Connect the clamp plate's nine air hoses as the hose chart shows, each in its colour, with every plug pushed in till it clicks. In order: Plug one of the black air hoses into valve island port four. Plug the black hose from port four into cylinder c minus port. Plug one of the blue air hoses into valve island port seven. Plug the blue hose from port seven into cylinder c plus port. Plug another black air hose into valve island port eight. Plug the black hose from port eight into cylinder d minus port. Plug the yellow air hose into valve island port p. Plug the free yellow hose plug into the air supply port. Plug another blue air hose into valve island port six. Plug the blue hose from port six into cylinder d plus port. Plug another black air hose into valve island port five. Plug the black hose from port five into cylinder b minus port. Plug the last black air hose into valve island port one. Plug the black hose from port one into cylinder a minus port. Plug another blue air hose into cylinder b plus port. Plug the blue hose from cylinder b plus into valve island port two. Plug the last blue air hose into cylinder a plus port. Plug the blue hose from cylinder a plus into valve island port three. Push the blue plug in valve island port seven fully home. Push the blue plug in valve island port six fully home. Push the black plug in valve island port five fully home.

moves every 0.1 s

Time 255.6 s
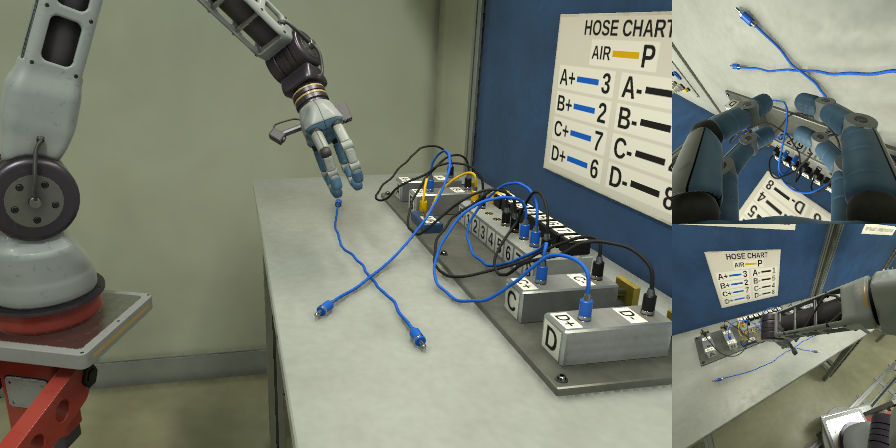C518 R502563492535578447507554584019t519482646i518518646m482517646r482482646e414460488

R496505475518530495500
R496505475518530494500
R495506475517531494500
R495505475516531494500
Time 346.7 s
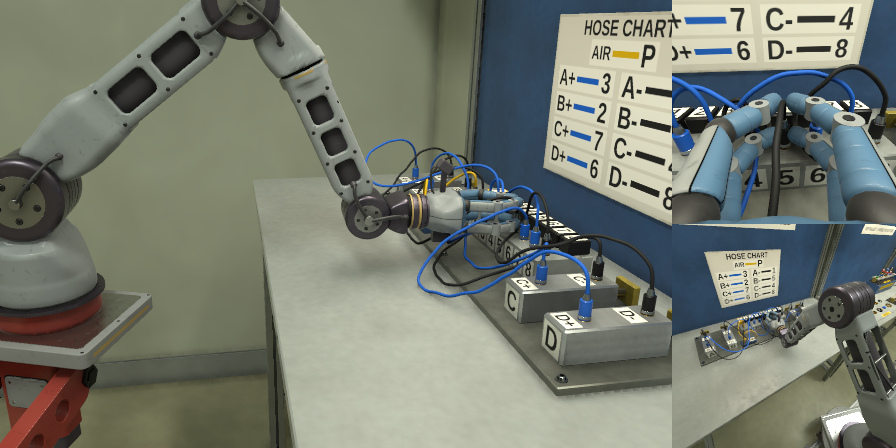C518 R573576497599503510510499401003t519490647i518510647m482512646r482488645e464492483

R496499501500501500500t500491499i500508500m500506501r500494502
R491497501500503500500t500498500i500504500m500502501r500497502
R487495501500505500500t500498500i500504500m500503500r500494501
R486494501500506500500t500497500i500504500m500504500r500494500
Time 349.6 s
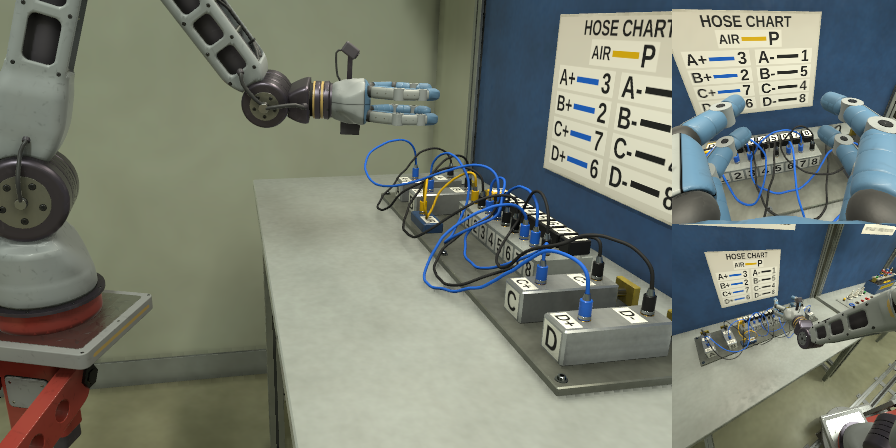C518 R534531492600503497497499400075t518454647i518545647m482545647r482455647e411458478

Rt500489500i500512500m500512500r500488500
Rt500491500i500510500m500510500r500490500
hold
hold
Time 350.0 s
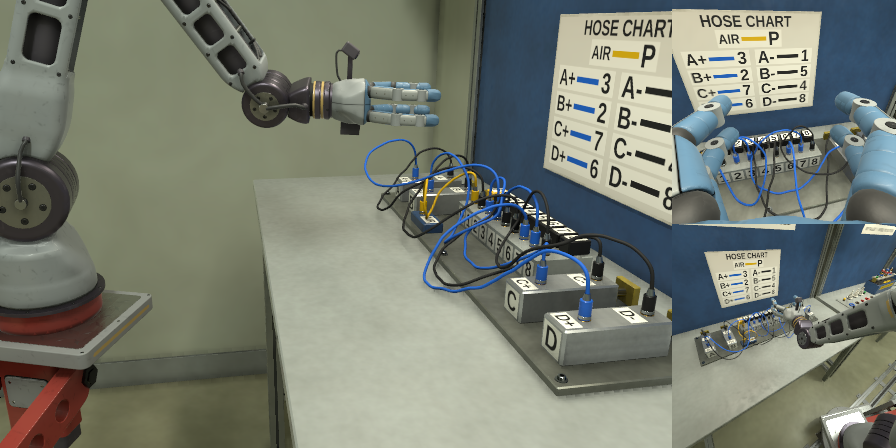C518 R534531492600503497497499400099t519442647i518557647m482557647r482442647e411458478

hold
hold
hold
hold
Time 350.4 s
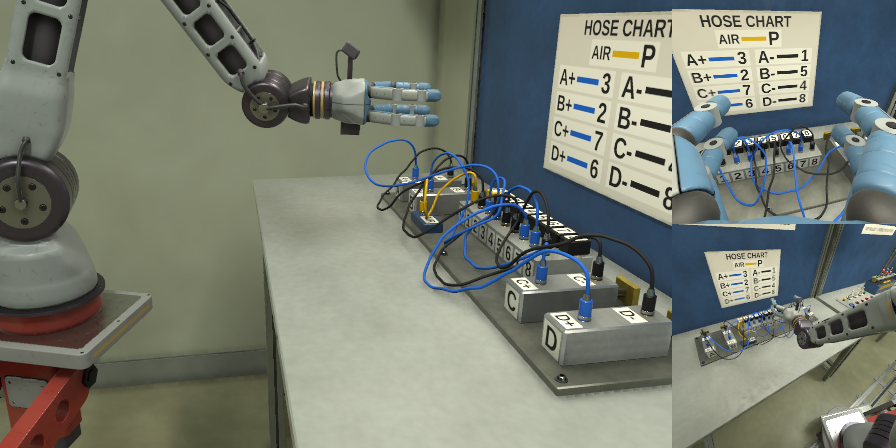C518 R534531492600503497497499400100t519442647i518558647m482558647r482442647e411458478

hold
hold
hold
hold
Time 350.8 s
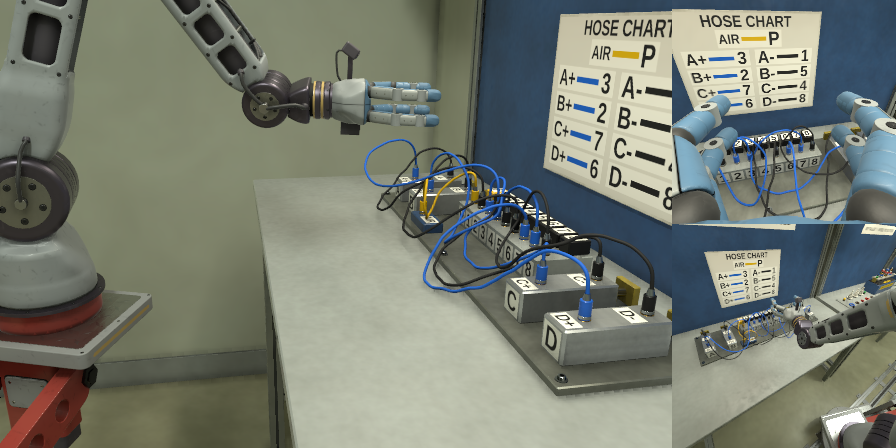C518 R534531492600503497497499400100t519442647i518558647m482558647r482442647e411458478

done
